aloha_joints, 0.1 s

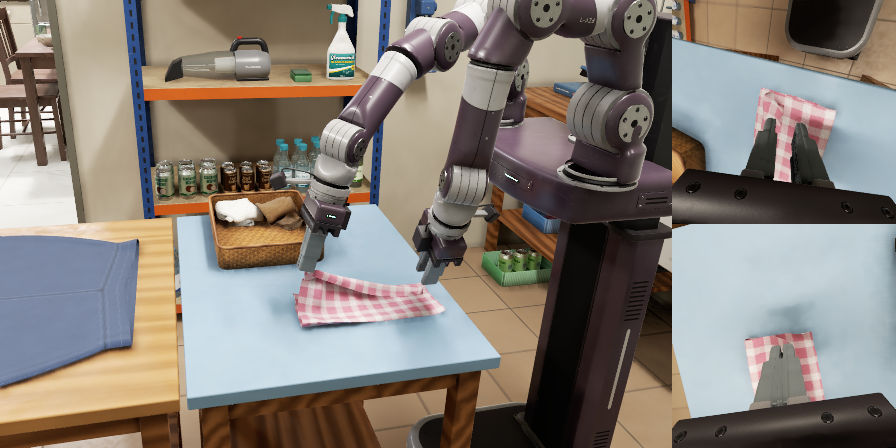R joints -33 43 46 39 -11 37 -139, 544 97 891, 28 5 -96, 1 -100 -5, 2. L joints 6 11 62 100 71 26 -75, 326 125 867, 2 -41 -91, 0 91 -41, 20. Torso joints 741. Base. Camera 756 1064 1398, -24 -89 -40, -97 25 3
[0.102, 0.189, 1.075, 1.744, 1.232, 0.449, -1.304, 0.21, -0.578, 0.755, 0.808, 0.672, -0.190, 0.650, -2.427, 0.02, 0.741, 0.000, 0.000, 0.000]

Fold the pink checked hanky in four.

[0.102, 0.190, 1.075, 1.744, 1.232, 0.449, -1.304, 0.21, -0.628, 0.803, 0.761, 0.633, -0.198, 0.677, -2.373, 0.01, 0.741, 0.000, 0.000, 0.000]
